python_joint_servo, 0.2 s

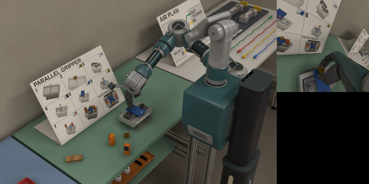R joints 100 20 -109 115 67 -99 138, 474 -21 78, 0 0 -100, 73 -68 0, 17, tips 15 29 124, 24 61 125, 6 62 125, -10 43 56, -22 42 51. Torso joints 625. Base. Camera -443 1046 1162, 51 -63 -59, -78 -63 0
arm.servo_j([1.740, 0.353, -1.909, 2.014, 1.163, -1.734, 2.415])
arm.gripper.move(0.017)
arm.move_thumb(0.015, 0.029, 0.124)
arm.move_index(0.024, 0.061, 0.125)
arm.move_middle(0.006, 0.062, 0.125)
arm.move_ring(-0.010, 0.043, 0.056)
arm.move_little(-0.022, 0.042, 0.051)
torso.move(0.625)
base.move(0.000, 0.000, 0.000)

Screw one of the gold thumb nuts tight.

arm.servo_j([1.745, 0.357, -1.907, 2.017, 1.167, -1.732, 2.399])
arm.gripper.move(0.018)
arm.move_thumb(0.015, 0.028, 0.124)
arm.move_index(0.023, 0.062, 0.125)
arm.move_middle(0.006, 0.063, 0.125)
arm.move_ring(-0.010, 0.044, 0.055)
